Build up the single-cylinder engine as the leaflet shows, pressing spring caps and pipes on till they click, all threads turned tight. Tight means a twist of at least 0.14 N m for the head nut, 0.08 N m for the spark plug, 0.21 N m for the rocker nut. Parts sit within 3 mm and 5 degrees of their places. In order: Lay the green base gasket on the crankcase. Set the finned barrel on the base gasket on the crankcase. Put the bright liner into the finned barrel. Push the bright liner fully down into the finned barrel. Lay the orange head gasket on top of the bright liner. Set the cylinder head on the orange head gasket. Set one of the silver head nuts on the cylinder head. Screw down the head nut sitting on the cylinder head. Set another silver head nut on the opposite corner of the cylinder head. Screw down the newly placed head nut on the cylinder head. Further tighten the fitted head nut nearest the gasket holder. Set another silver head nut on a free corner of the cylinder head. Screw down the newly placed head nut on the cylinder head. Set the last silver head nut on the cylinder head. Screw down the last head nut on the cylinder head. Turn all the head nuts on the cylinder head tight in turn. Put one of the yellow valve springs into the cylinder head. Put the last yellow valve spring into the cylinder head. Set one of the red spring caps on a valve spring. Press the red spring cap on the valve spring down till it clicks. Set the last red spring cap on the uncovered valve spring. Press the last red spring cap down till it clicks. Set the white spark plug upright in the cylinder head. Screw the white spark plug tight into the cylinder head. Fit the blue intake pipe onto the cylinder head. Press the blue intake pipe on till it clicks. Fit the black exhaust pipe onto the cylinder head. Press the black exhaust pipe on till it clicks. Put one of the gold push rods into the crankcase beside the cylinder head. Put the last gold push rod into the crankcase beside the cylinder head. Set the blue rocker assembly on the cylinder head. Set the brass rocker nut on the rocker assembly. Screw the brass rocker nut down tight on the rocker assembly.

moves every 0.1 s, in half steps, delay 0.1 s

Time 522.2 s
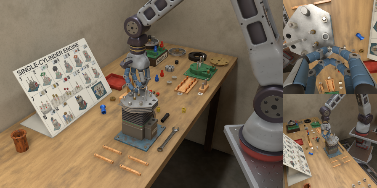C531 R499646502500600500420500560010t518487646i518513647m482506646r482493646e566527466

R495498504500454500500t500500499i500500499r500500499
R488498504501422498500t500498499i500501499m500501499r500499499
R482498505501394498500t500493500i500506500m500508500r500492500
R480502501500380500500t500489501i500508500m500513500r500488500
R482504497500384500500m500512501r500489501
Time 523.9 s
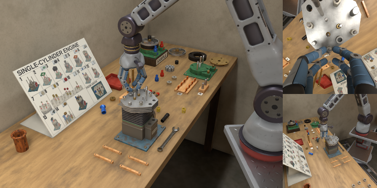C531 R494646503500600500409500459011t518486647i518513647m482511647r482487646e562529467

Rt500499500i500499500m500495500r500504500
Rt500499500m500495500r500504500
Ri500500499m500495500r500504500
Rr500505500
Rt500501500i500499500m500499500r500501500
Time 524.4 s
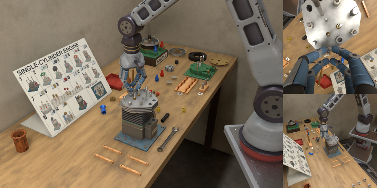C531 R493646503500600500409500459011t518486647i518513646m482506647r482492647e562529467

Rt500518492i500474487m500475485r500524486
Rt500534479i500454466m500456462r500543464
R500502500502504501500t500543466i500446446m500449442r500551444
R504502501502526501500i500447447r500550446
R508502503500550500500m500450444r500550447
R511500502500562500500t501540468i500447448m500450445r500550448
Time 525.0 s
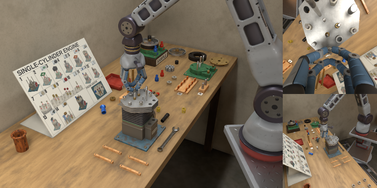C531 R495646503501600500402501481005t517489645i518511645m482503645r482495644e563529467

R509500501500562500500
R507500500500550500500
R506500499500534500500
R503500499500518500500
hold
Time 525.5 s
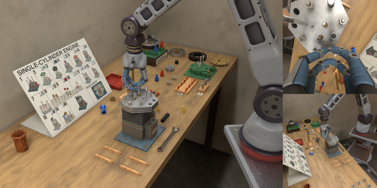C531 R496646503500600500401500513005t518489645i518511645m482503645r482495644e564528467

hold
R503500499500516500500
R506500499500534500500
R507500497500542500500
R507500497500542500500
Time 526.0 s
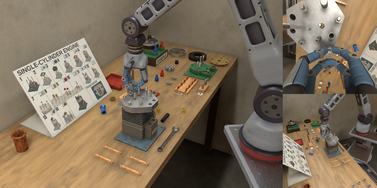C531 R497646503500600500406500534005t517489645i518511645m482503645r482495644e564528466

R505500496500536500500
R504500498500528500500
R503500499500516500500
hold
R500500500
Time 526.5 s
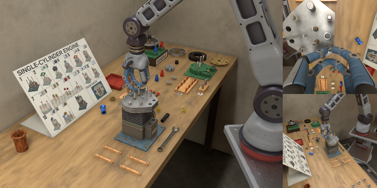C531 R498646503500600500413500549005t517489645i518511645m482503645r482495644e565528466

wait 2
R501500498500516500500
R504500498500528500500
R504500498500530500500
R504500498500522500500
R501500498500514500500
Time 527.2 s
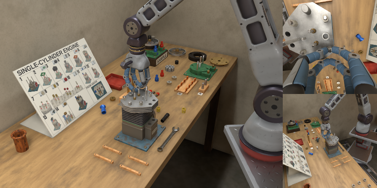C531 R499646502500600500422500563005t517490645i518511645m482503645r482495644e566527466

R499500497t502540469i499447447
Ri500449449
Rt502527479i500453452
hold
Rt502488508i500504503m500501502r500500503
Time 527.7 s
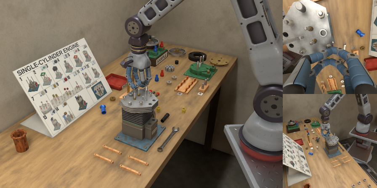C531 R500646504500600501425500566000t517502639i518506644m482503645r482495644e566527466

Rt501486508i500506502m500509502r500493502
R492498487t501482507i500510501m500512501r500490501
R495500487t502476506i500514501m500514500r500488500
Rt503472506i500510500r500490500
R495506489t504474505i500506500
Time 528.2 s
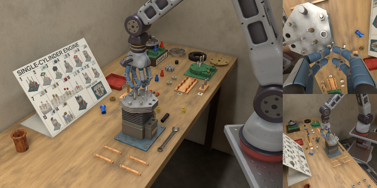C531 R499645502500600500424500565021t517481646i518518646m482517647r482483646e566527465

Rt502493501
Rt501504500r500497501
Rt500509499r500497501
Rr500497501
Rr500497501
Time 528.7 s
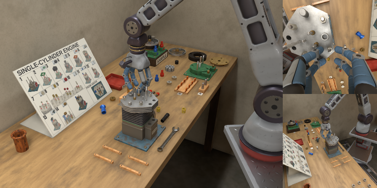C531 R499646502500600500424500565025t518480646i518520646m482520647r482480647e566527466

hold
hold
R500480500i500499500m500498499r500502499
R501458498t500505498i500493498m500492497r500509497
R502436494500510500500t500511496i500485495m500484494r500517494
R503432485500524500500t500516494i500478491m500478490r500523490
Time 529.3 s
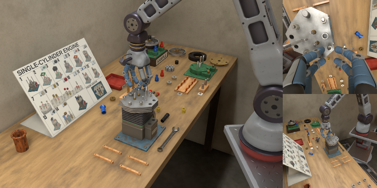C531 R499640502500600500424500565019t518482645i518517645m482516645r482484645e570525464

R504442469500552500500t500497502i500504502m500506502r500494502
R507460454498576499500t500491504
R509474448498590499500
R510478446500592500500i500507502
R509480445499594502500
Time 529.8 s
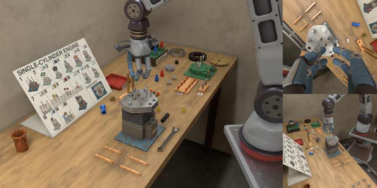C531 R501627490501600500481500598021t518481647i518518646m482518646r482482646e577521457

R509480445499594502500
R508482447500592500500
R510486446498592499500
R510500446497592501500
R508520450499590502500
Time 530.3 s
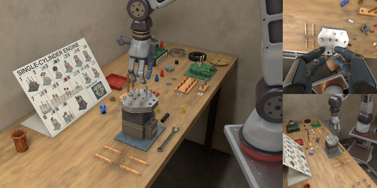C531 R503624478500600500553500585022t518481647i518519647m482519646r482481646e584519451

R507558459500574500500
R506586470500552500500
R501584484498528499500
R501558496
R500530500500502500500
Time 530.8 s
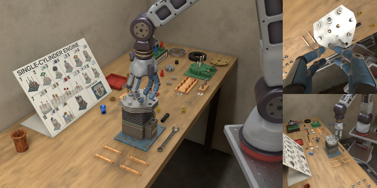C531 R504641470501600500587499550022t518481647i518519647m482519646r482481646e577521451

hold
hold
hold
hold
R499506502500494500500
R501514503500488500500
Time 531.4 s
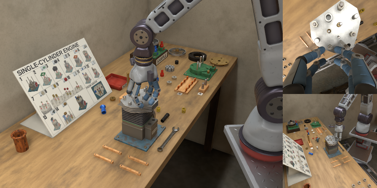C531 R504642470501600500586499551022t518481647i518519647m482519646r482481646e576521451

R502518501500490500500
R502518501499494502500
R500512500
R500504500500500500500
hold
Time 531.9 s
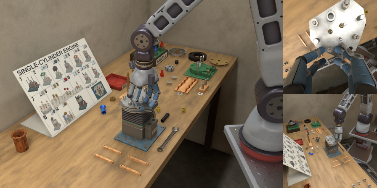C531 R504646470500600500583500555022t518481647i518519646m482519646r482481646e574522452

hold
hold
hold
hold
hold
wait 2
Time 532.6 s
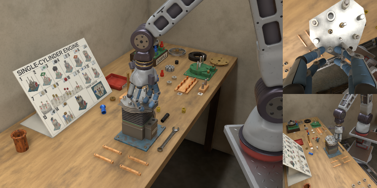C531 R504646470500600500583500555022t518481647i518519647m482519646r482481646e574522452

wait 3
R500502500t500502500i500499500r500501500
R499504502t500505500i500496500m500496500r500504500
Rt500506500i500495500
Rt500506500m500496500r500505500
Rt500506500i500495500m500496500r500505500
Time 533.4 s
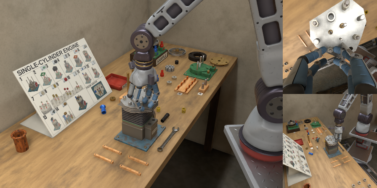C531 R504646470500600500583500555014t518486647i518516647m482515646r482485646e574522452

Rt500506500i500495500m500496500r500505500
Rt500506500i500499500m500496500r500505500
Rt500500499i500500499m500496500r500505500
Ri500500499m500496500r500505500
Rm500496500r500505500
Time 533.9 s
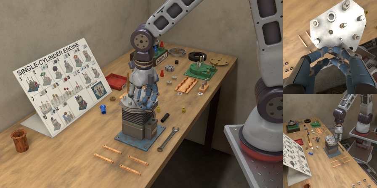C531 R504646470500600500583500555011t518488647i518515646m482510646r482492647e574522452

R503504499m500495500r500504500
Ri500501500m500495500
Rt500508497i500488496m500488495r500512494
Rt500526485i500465479m500465475r500536474
R500502500498502499500t500539471i500449457m500452451r500550450
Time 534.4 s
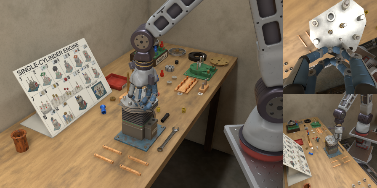C531 R504646470500600500583500555007t518489646i518513646m482506646r482495646e574522452

R498502499498520499500t500541467i500447450m500450445r500551443
R497500498500536500500
R495500497500536500500i500448451m500451448r500551445
R497500498500528500500
R498500499500516500500t500539469
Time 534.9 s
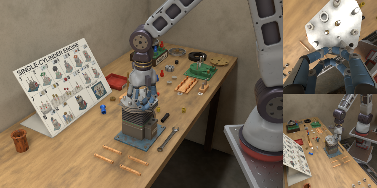C531 R503646470500600500594500533005t518491645i518512645m482504645r482496645e573522452

hold
hold
R498500499500518500500
R497500498500534500500
R497500498500534500500
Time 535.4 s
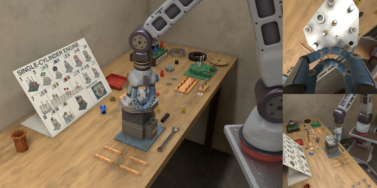C531 R503646470500600500598500519006t516491645i518512645m482504645r482496645e573522452

R497500498500526500500
R499500497500516500500
Rt504539469
hold
hold
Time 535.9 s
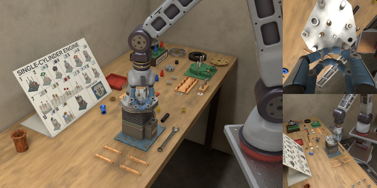C531 R502646470500600500599500511006t517490645i518513645m482504645r482496645e572522452

Rt501523487i499467480m500469478r500533477
Rt498500500i500500501m500499500r500501500
Rt496487506i500507502m500502500r500498500
Rt496481507i500510503m500509501r500490501
Rt498474508i500511501m500512500r500487500
